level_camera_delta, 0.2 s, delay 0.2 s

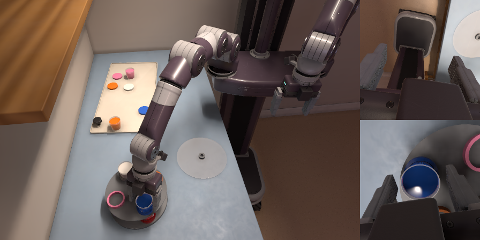R -115 729 348, -9 97 -22, -92 0 39, 74. L 355 530 562, 0 100 0, -100 0 0, 94. Base. Camera 853, 0 72 70, 100 0 0

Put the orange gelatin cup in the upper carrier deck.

R500483501500500500500 L500500500 B500500500
